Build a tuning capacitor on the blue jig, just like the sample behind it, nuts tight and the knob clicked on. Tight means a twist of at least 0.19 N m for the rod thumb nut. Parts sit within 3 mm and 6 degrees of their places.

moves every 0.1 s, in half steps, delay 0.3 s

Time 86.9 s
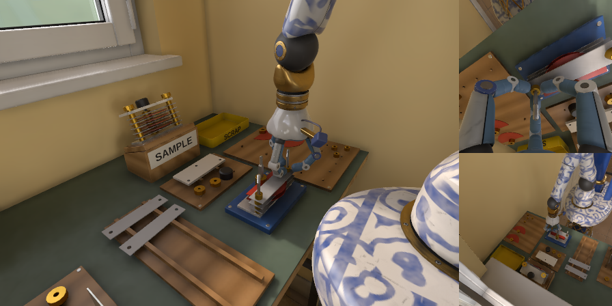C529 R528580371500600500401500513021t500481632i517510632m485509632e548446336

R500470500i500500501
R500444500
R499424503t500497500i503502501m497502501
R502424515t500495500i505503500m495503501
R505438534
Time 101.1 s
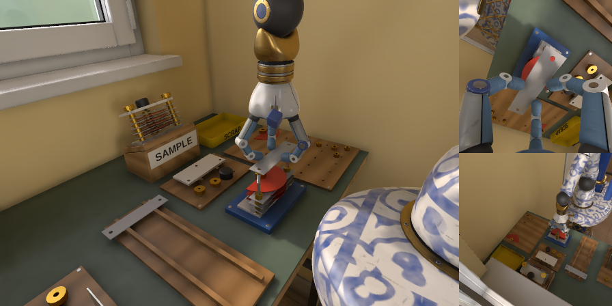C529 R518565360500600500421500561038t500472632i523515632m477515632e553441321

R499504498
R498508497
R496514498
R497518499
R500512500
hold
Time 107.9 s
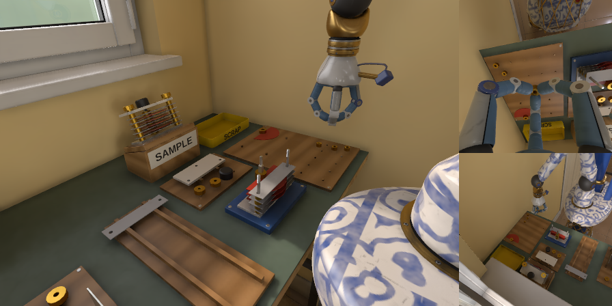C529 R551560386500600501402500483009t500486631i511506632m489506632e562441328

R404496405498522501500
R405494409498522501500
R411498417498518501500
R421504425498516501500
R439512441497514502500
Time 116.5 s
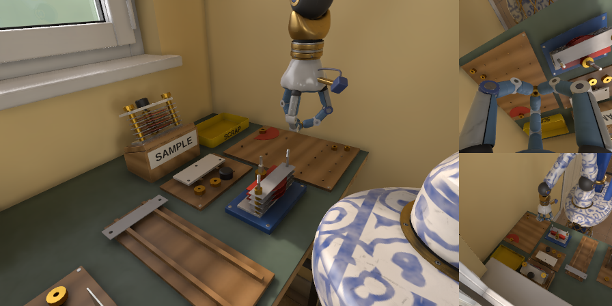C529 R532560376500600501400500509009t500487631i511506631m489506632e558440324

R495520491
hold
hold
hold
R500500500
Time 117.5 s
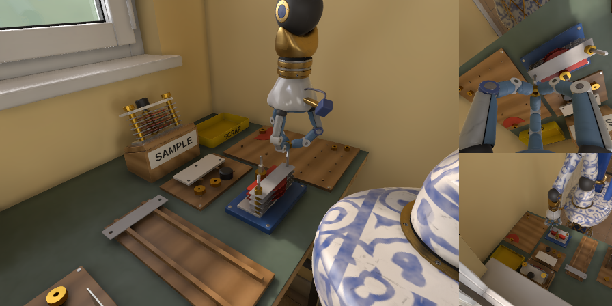C529 R528566370500600500401500513009t500487631i511506631m489506632e556441325

R500530500
R501544497
R502542499
R500530500t500504497i493497495m507496495
R500514500t500501499i497499498m503498498
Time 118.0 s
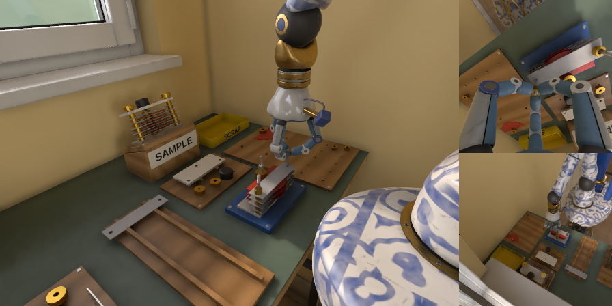C529 R528573370500600500401500513009t500487631i511506631m489506632e552443330

Rt500499500i501500500m499500500
Rt500499500i501501500m499501500
R500500500t500498500i502501500m499501500
Rt500498500i502501500m498501500
Rt500496500i503502500m497502500
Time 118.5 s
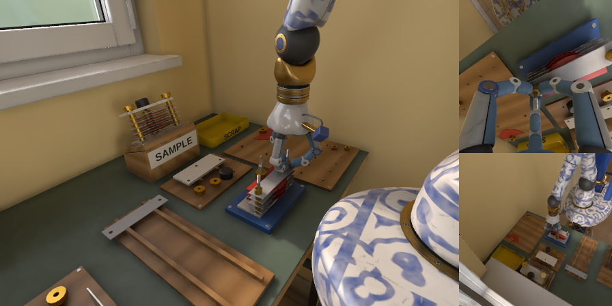C529 R528577370500600500401500513013t500485631i513507632m487507632e549445333

Rt500497500i503502500m497502500
hold
Rt500499501
R500496500t500499501m499501500
R500484500t500499501i501501501
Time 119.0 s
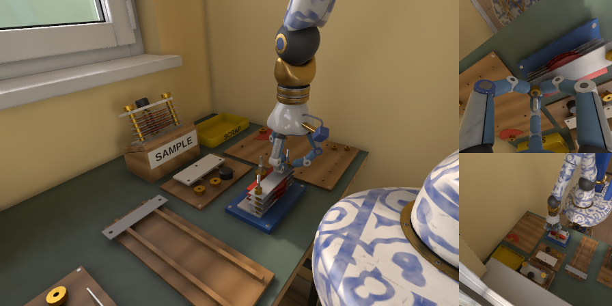C529 R528577370500600500401500513021t500481631i516509632m484509632e549445333

R501468502
R500444504
R497428511t500497500i503502500m498501500
R496438534t500495500i505503500m495503500
R494458563
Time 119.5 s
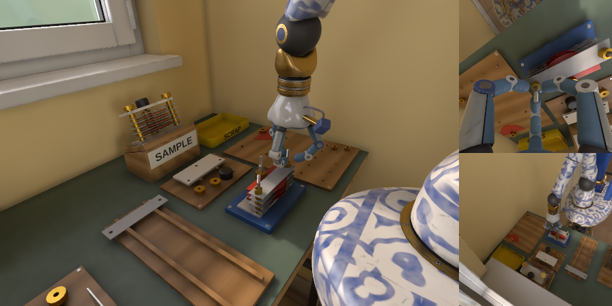C529 R528570371500600500401499513023t500480633i517510633m483510632e554442328

R491480593
R489494614t500499500
R487500627
R487502634500502500500e459546581
R488502633
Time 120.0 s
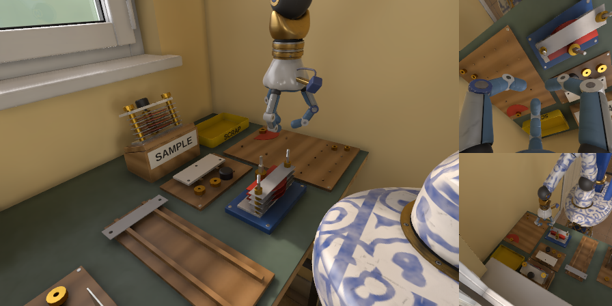C529 R527560390500600500401500513034t500475633i522513633m478513632e552445334

R487504631
R485516628
R482534623
R484560601
R490582575
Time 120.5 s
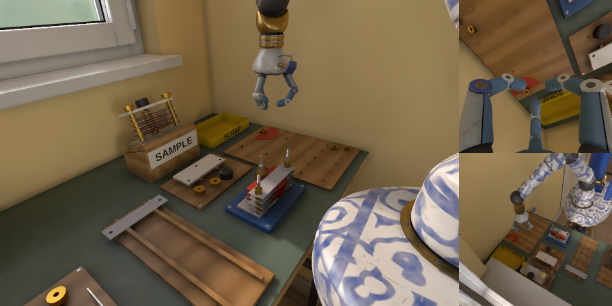C529 R524561426500600498401501514034t500475633i522513633m478513632e544461358

R494584547
R498576524
R500552509
R501530502503502501500
R500514500
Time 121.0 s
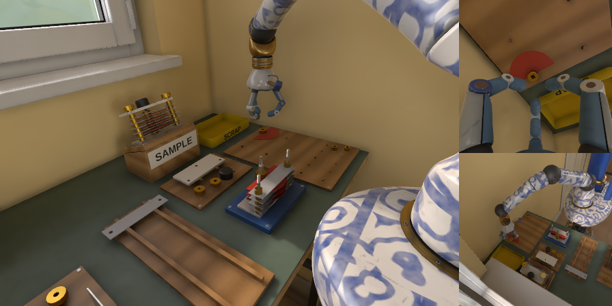C529 R522580444500600499401500514034t500475633i522513633m478513632e541483374

R500504500
hold
hold
hold
R503512498500498500500
R506522499
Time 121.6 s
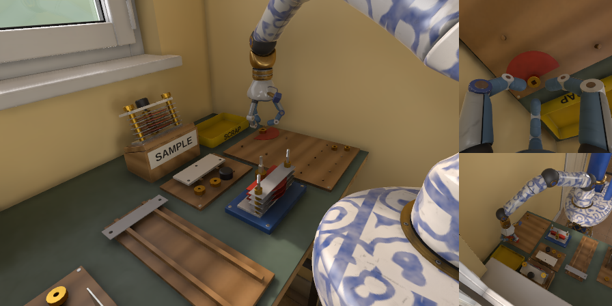C529 R522584445500600500401500515034t500475633i522513633m478513632e540484375

R504524500
R503522498t500503500i497498500m502499500
R501518497t500505500i496497500m504498500
R500510500t500505500i496497500m504498500
Rt500504500i495498500m504498500
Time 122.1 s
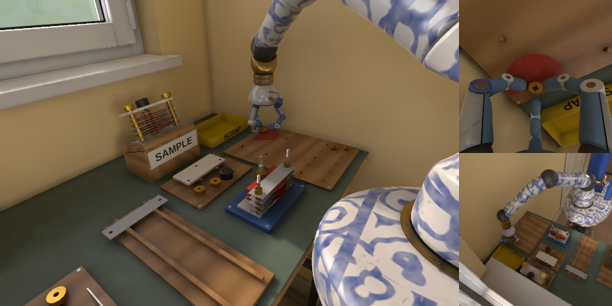C529 R523589444500600499401500514033t500476633i521512633m478513632e541486376

Rt500503500i495498500m504498500
Rt500503500i495498500m504497500
Rt500499500i500500499m504497500
Rt500501498i496497497m503498498
Rt500504496i492495494m507496495
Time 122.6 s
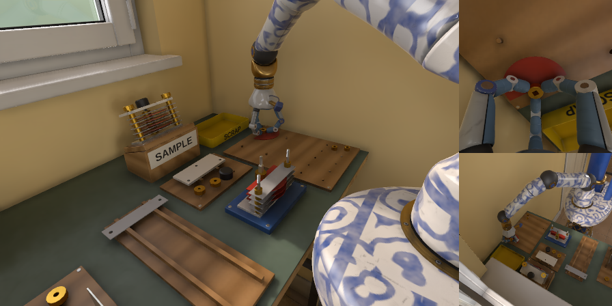C529 R523591444500600500401500514021t500481633i516509634m484509633e541487376

Rt500505497
R500496500m506497496
R499484498
R499466498
R499436498
R499408494
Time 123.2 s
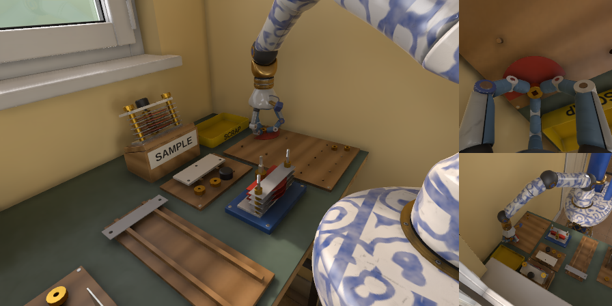C529 R523590444500600500401500514019t500482632i515508632m485508632e541486376

R497392474m506497496
R495396450t500506497i492495495m507496495
R491422420t500507496i490495494m508496494
R489448396m509496494e501420417
R487474381
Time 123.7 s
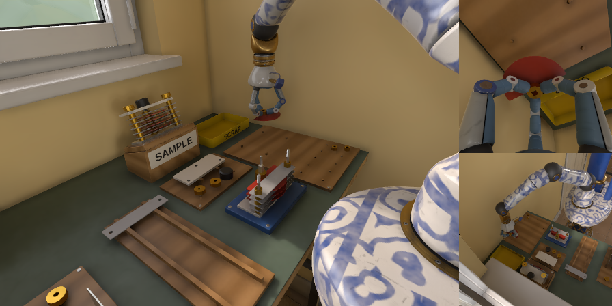C529 R522569440500600500401500514019t500482632i515508632m485508632e543471367

R485490373i490494494
R487498372
R490500370
R489502368
R489502368
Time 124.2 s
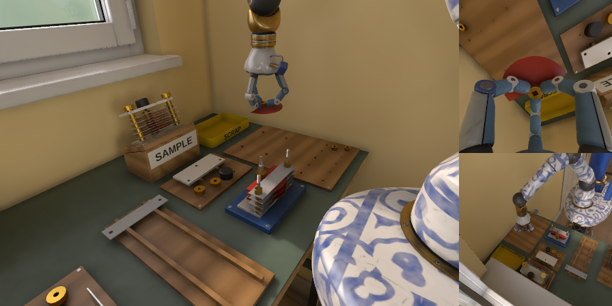C529 R518559410499600501401499514018t500482632i515508632m485508631e544451344

R489500375
R492500385
R495510411
R496520436
R496524465
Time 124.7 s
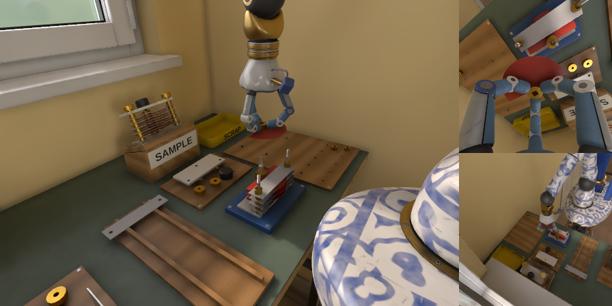C529 R514559373500600501401500514018t500482632i515508632m485508631e551442325

R499522487
R500514496500498500500t500505497i492495495m507496495
R499504498t500504498i493496496m506497497
hold
hold
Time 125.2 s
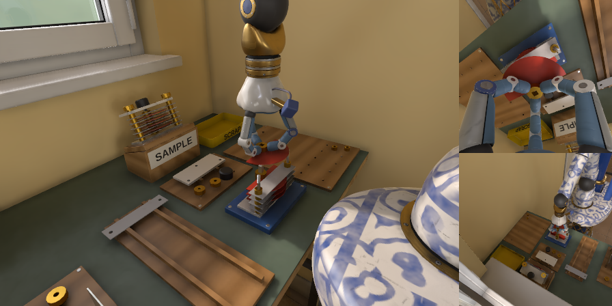C529 R514564364500600500401500513018t500482632i515508632m485508631e551442323

R500504500m506497496
R499508498500502500500
R499512498
R500516500
R500530500
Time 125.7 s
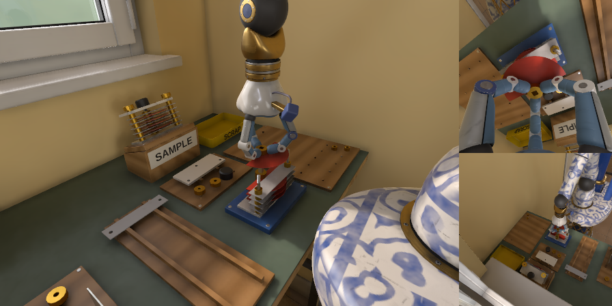C529 R513565364500600500401500513019t500482632i515508632m485508632e550442324

R500540500
R500538500
R500528500t500504498i494497496m505497497
R500514500t500501499i498499499m502499499
Rt500499500i501500500m500501500
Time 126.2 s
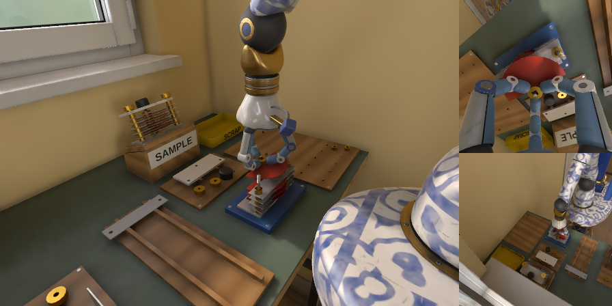C529 R513574364500600500401500514019t500482632i515508632m485508632e545445328

Rt500499500i501501500m499501500
Rt500498500i501501500m498501500
Rt500498500i502501500m498501500
Rt500495500i505503500m496502500
Rt500496500
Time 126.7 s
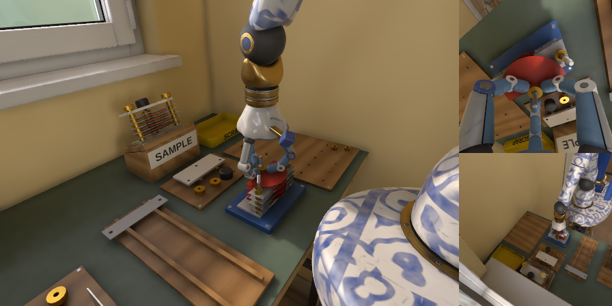C529 R513575364500600500401500514022t500480632i517509633m483509632e543446329

Ri503502500m497502500
hold
R500498500
R500486500
R500470500
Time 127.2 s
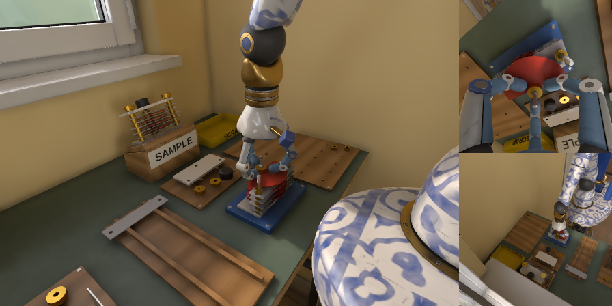C529 R513575364500600500401500514032t500475632i521512633m479512632e544446329

R499450498
R492436498500502500500t500498501i502502500m498502501
R470444492500506500500t500493501i506504500m494504501
R445460485499512498500t500493500i506504500
R419480479499520498500
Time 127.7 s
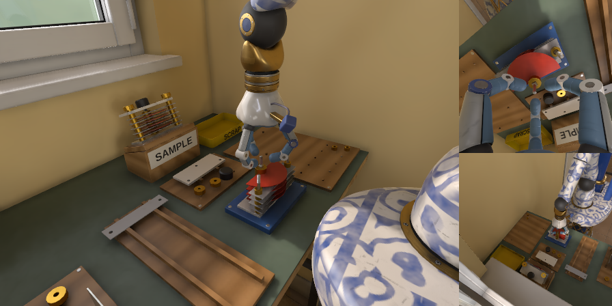C529 R512564363500600501401499515035t500474633i522513633m478513633e550442323

R401496476498524501500
R387502472498526501500
R382500471500528500500
R381500469501528502500
R384504470499528503500
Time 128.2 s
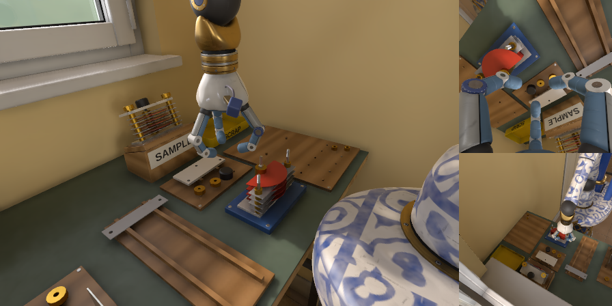C529 R487560357501600500406501535047t500468632i528516633m473516633e540445322

R387516472499528503500
R394534475501524502500e420554488
R414556482501518502500
R439574486500514504500
R468574495500510504500
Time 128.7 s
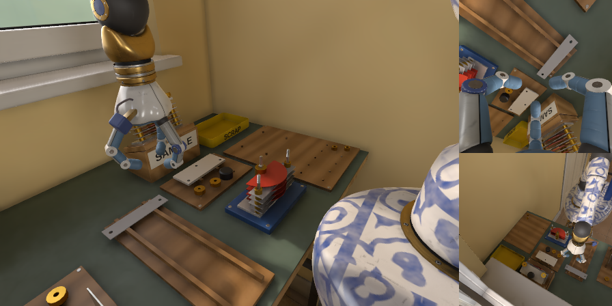C529 R459563351501600500417501556047t500468632i528516633m473516633e519457321

R486564499
R496546500
R500528500
R500512500
hold
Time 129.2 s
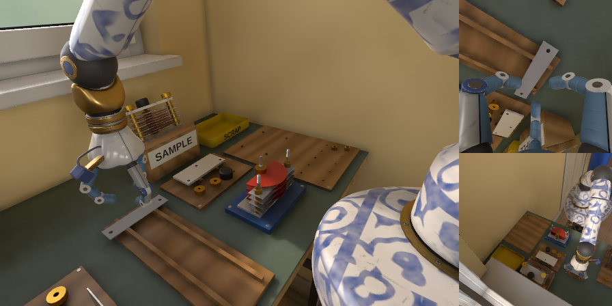C529 R449581349501600500421501562047t500468632i528516633m473516633e508469322

hold
R500512500
R500524500
R500530500
R500526500
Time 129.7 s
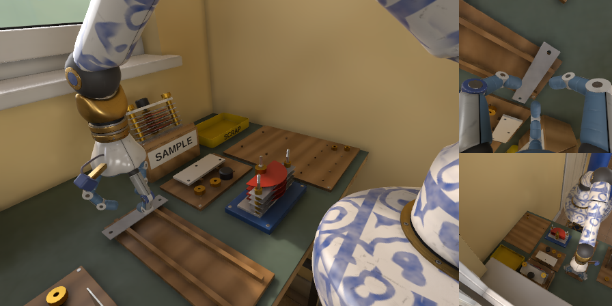C529 R449584349500600500421500562047t500468632i528516633m473516633e507470323

R500520500
R500510500t500503500i498499500m502499499
Rt500505500i496497500m504498500
hold
Ri496498500m504498500
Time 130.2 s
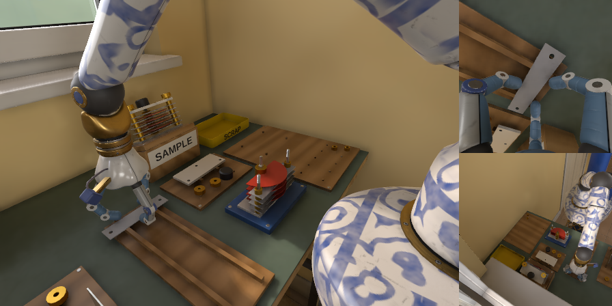C529 R449589349500600500421500562046t500468632i527516632m473515632e505473323

Rt500502500i499499500m501499500
Rt500503499i498499499m501498499
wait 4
R500498500
R500486500
R502466499
R504430500
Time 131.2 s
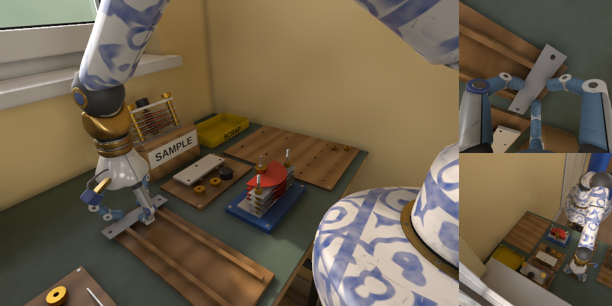C529 R449589349500600500421500562039t500472632i523514632m477514632e505473323

R510404501
R533398506
R562402513
R594428520
R617460523
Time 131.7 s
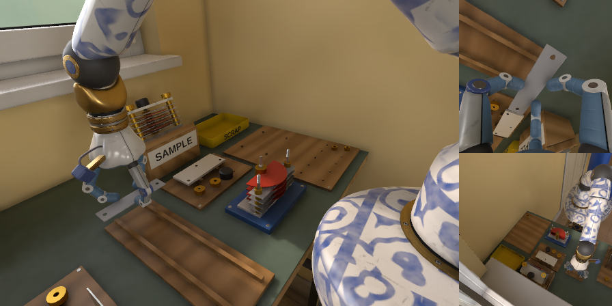C529 R452570349499600500421499562038t500472633i523514632m477514632e514462321

R627482522
R633494523
R633498523
R628498523
R620498521
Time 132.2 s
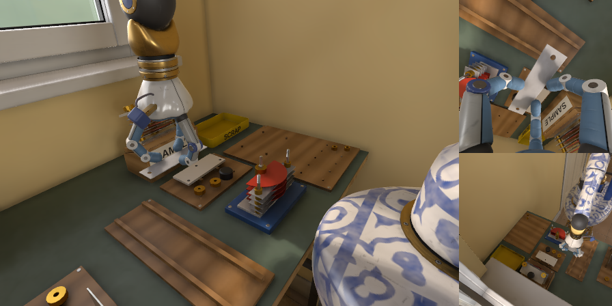C529 R479559353499600500421499562038t500472633i523514632m477514632e537446320

R610502520
R590512516
R566520511
R534524508501498497500
R514524504
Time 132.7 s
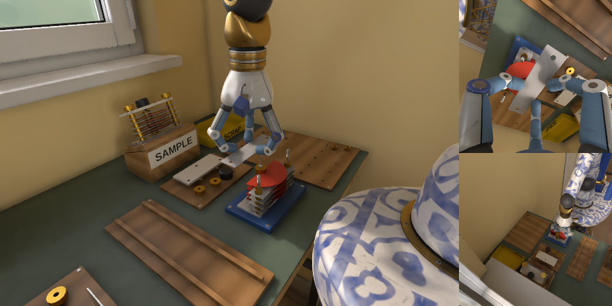C529 R514560359499600500421499562038t500472633i523514632m477514632e554440318

R504516502
hold
hold
hold
R499504498
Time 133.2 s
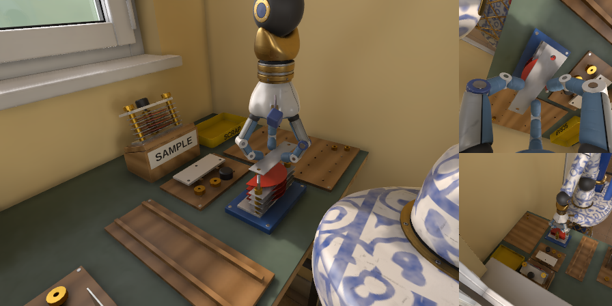C529 R518565360500600500421500561038t500472633i523514632m477514632e553440320

R499510498
R499516498
R502518499
R502512499
R500504500
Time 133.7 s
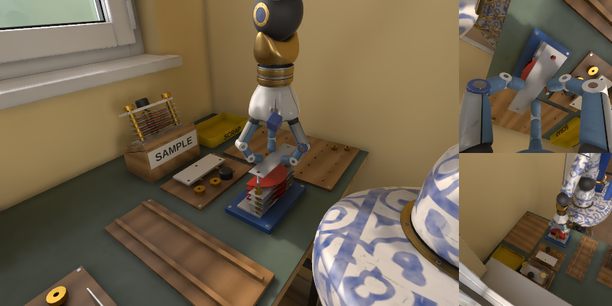C529 R518567360500600500421500561038t500472633i523514632m477514632e551441321

R500500500
hold
R500502500
R500512500
R500524500
R501526502
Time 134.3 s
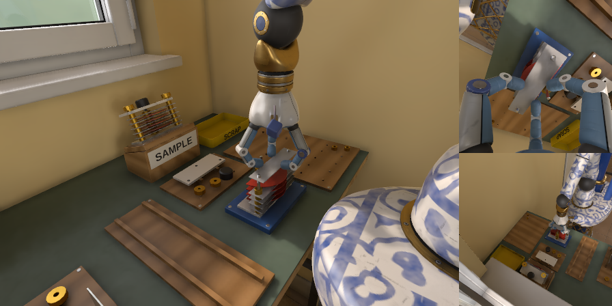C529 R518569360500600500421500561038t500472633i523514632m477514632e550442322

R501522502
R502512499t500501500i501499500m500499500
Rt500498500i503501500m497501500
Rt500496500i505502501m496502501
R500500500t500496500m495502501
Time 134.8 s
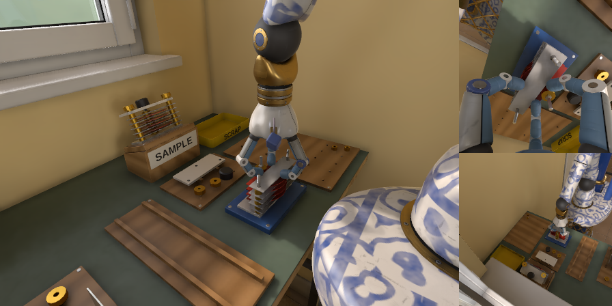C529 R518574360500600500421500561038t500472633i523514632m477514632e546444325

hold
R500498500m499500500
R500486500
R500468500
R505446504
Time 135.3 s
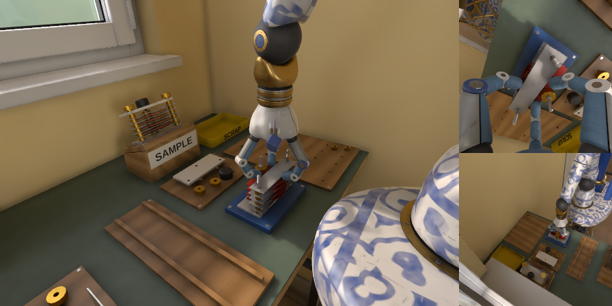C529 R518574360500600500421500561047t500468633i527516633m472516633e546444325

R511432512t500502500i498498500m502499500
R530444529500498500500t500508500i493496500m507496500
R551466549499496498500t500511500i490494500m510494500
R569484569t500507500i495497500m505497500
R580496583500498500500t500504500i495497500m505497500
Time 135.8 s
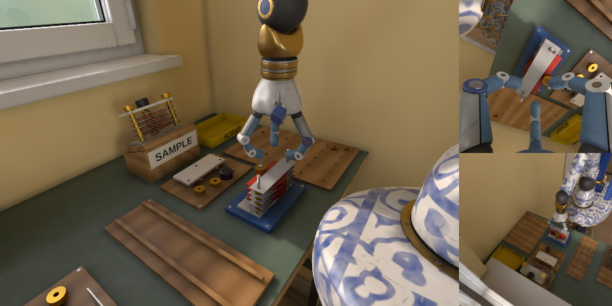C529 R523560364499600500420499560038t500473633i524514633m476514633e557440319

R586500591500496500500t500500499i498499499m502499499
R587500593501496497500t500500499i497498498m503499498
R587502593501496497500t500501500i499499500m501499500
R587506593502496499500t500501500i497498499m502499499
R585522592502496499500t500501501i500500501m500500501
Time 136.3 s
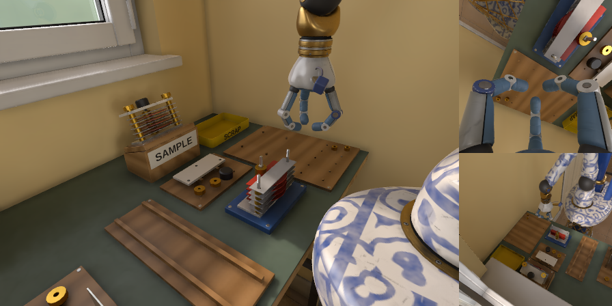C529 R546559387500600499418500557025t500478632i517510632m482510632e558441327

R577540587503496498500t500501499i498499499m502499499e487540583
R564564572t500501500i501501501m500500501
R548584551502498499500
R527584528
R511572512
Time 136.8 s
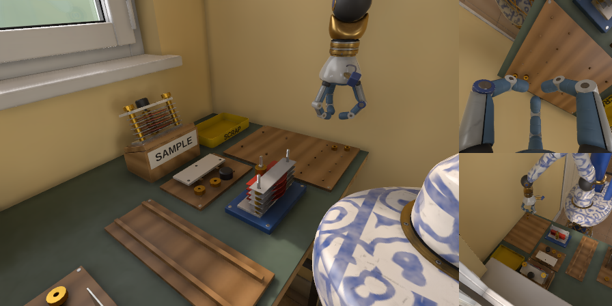C529 R567570409500600499416500555022t500480632i516509632m483510632e556450348

R504550502
R503532501
hold
R500504500
hold
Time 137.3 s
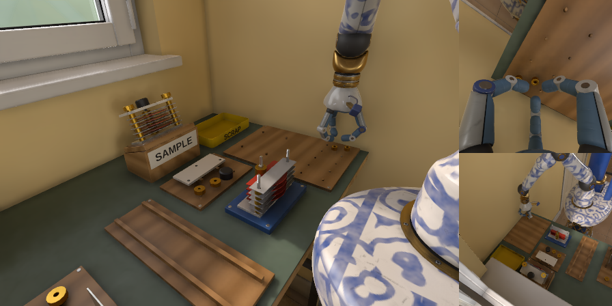C529 R570585411500600499416500554023t500480632i517510633m483510633e557459361

hold
R498512501
R497524502
R498528501
R502524499t500503500i497498500m503499500
R502516499t500505500i496497500m504497500
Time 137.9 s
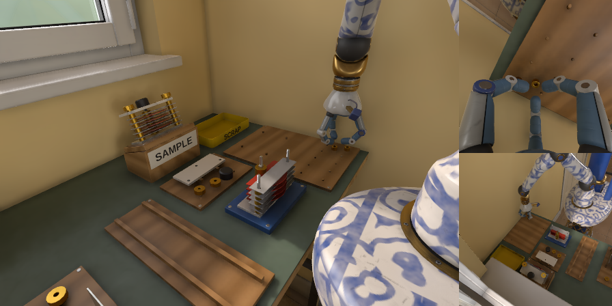C529 R569587412500600499416500554023t500480632i517510633m483510633e557461363

R500508500i495497500m504497500
R500504500t500504501i495497500m504497500
Rt500504501i495497500m505498500
Rt500499500i499500500m501500500
R500500500t500502497i495497496m505498496
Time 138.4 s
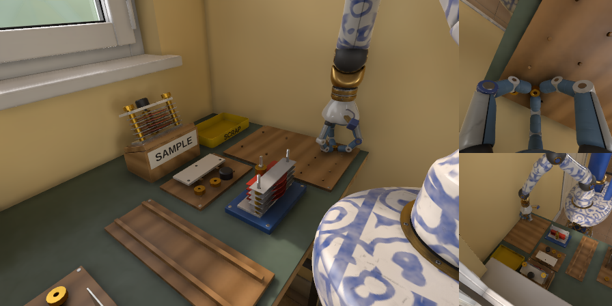C529 R570591412500600500416500554014t500485632i513507633m487507633e557463365

R502488499t500505495i492495493m508495493
R502470499t500508495i489494492m511494492
R500440500t500507496i490495493m510494493
R496416498500498500500t500506496
R487404485500496500500
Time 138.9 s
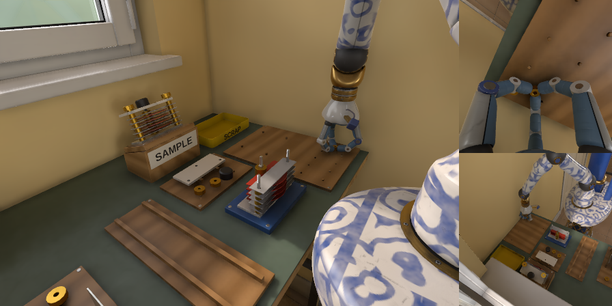C529 R570589411500600500416500554010t500486631i511506632m489506632e557461363

R473400469500494500500
R452418449499490498500
R436444428497486499500
R422470416497484499500
R416490410498484501500
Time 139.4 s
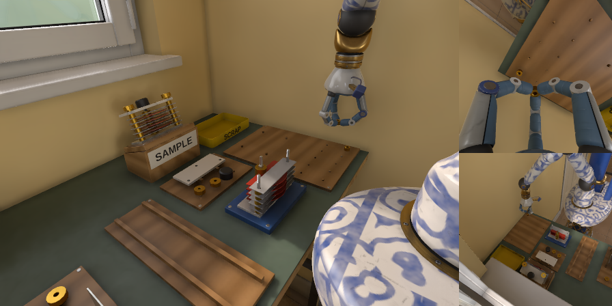C529 R564564405500600501414500550009t500486631i511506632m489506632e558448344

R416498405498482501500
R420498403497480499500
R416498405497482499500
R414500409498482501500
R416500410498482501500
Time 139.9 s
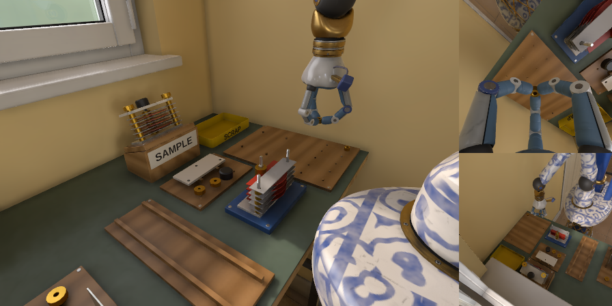C529 R542560381500600501407500536009t500486631i511506632m489506632e559441325

R420500408498482501500
R425502414498484501500
R435504426498486501500
R449510444497488502500
R464518461497492502500
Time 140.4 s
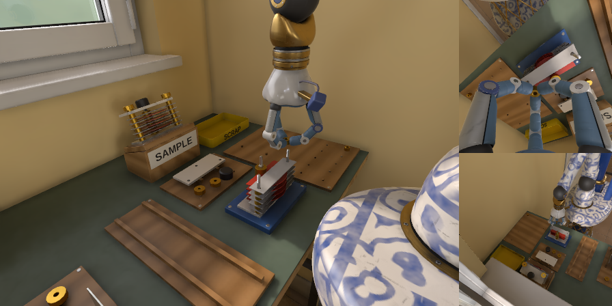C529 R521560359501600501402501521009t500486631i511506632m489506632e558439317

R481524479498496501500
R494520494
R501512497
hold
R500500500
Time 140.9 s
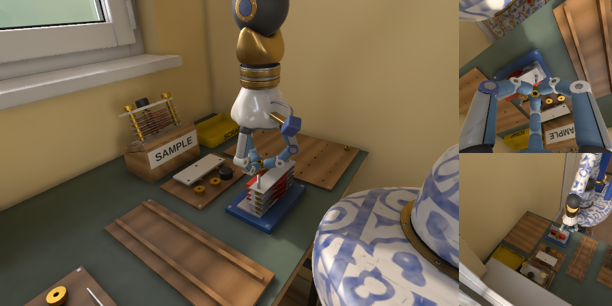C529 R511565348501600500401501514009t500486631i511506632m489506632e553440317

hold
hold
R500502500
R499506498
R499512498
R499516498
